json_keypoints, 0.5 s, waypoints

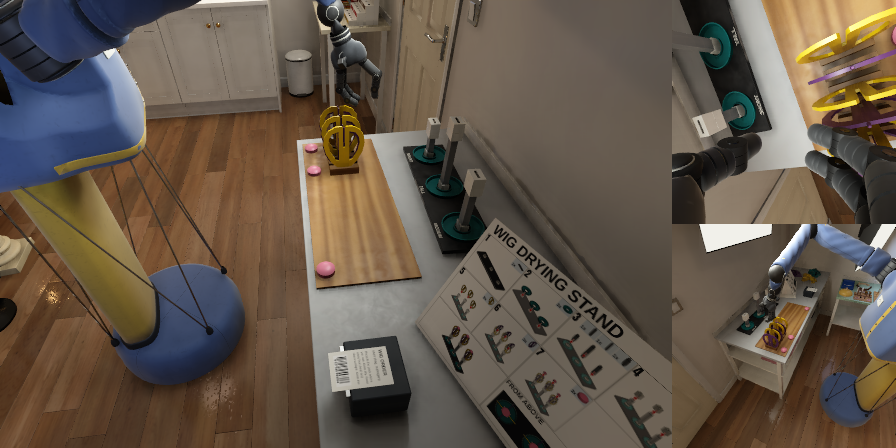R 837 -113 1042, 35 -16 -92, -70 60 -37, 45, tips 0 -34 176, 15 33 178, -15 33 178. Base. Camera 336 -1175 1556, 25 69 -68, 93 -36 -2
{"arm": {"points": [795.3, -93.9, 1152.6, 860.2, -133.0, 1054.0, 814.3, -93.6, 1029.7], "thumb": [0.0, -34.4, 176.3], "index": [15.2, 33.2, 177.9], "middle": [-15.2, 33.4, 178.3]}, "base": [0.0, 0.0, 0.000]}

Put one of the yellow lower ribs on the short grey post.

{"arm": {"points": [690.0, -43.2, 1139.7, 764.3, -96.6, 1055.6, 747.6, -39.4, 1029.7], "thumb": [0.0, -34.6, 176.2], "index": [15.2, 33.3, 177.8], "middle": [-15.2, 33.4, 178.2]}, "base": [0.0, 0.1, 0.000]}
